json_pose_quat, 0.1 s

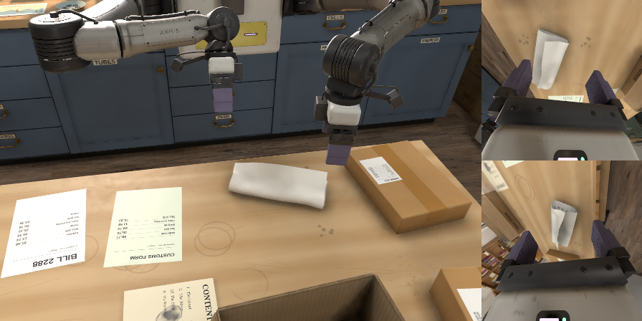R 421 -79 1021, 50 -5 -87, -86 9 -50, 94. L 610 115 1032, 0 0 -100, 96 -28 0, 94. Base. Camera 1201 -194 1503, -76 16 -63, 19 98 1
{"right": {"position": [0.421, -0.079, 1.021], "rotation": [0.173, -0.647, 0.717, -0.192], "gripper": 0.094}, "left": {"position": [0.610, 0.115, 1.032], "rotation": [0.002, 0.800, 0.600, 0.000], "gripper": 0.094}, "base": [0.000, 0.000, 0.000]}

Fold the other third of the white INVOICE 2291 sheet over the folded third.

{"right": {"position": [0.425, -0.058, 1.008], "rotation": [0.176, -0.629, 0.728, -0.208], "gripper": 0.054}, "left": {"position": [0.612, 0.107, 1.021], "rotation": [0.002, 0.858, 0.513, 0.000], "gripper": 0.054}}
